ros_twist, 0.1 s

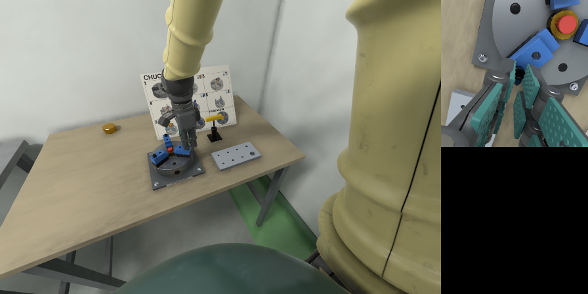R 581 -77 123, 0 1 -100, 100 8 0, 11. Base. Head -21 44. Camera 126 -29 522, 67 -26 -69, -36 -93 0

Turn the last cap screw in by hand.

twist: {linear: {x: -0.013, y: 0.010, z: 0.000}, angular: {x: -0.02, y: 0.00, z: -1.16}}
gripper: {position: 0.000}
cmd_vel: {linear: {x: 0.000, y: 0.000}, angular: {z: 0.00}}
head: {pan: 0.00, tilt: 0.00}
